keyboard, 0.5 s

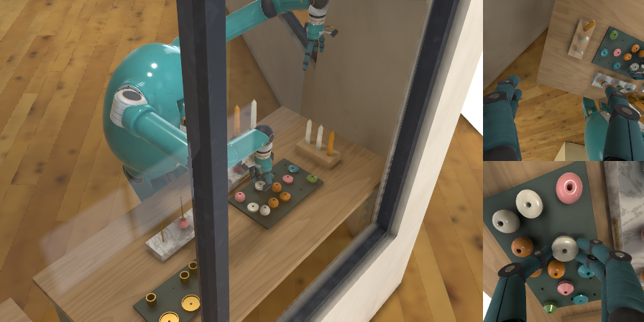R 84 1367 1403, 1 100 0, -53 0 85, 33, tips 0 -24 146, 12 27 146, -12 25 146. L 277 1037 1753, 0 100 0, -44 0 -90, 126, tips 0 75 145, 12 -74 147, -12 -74 147. Base. Camera 1432, 1 67 75, 100 -1 0

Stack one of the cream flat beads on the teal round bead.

R> a23 r52 s30 q6 x15
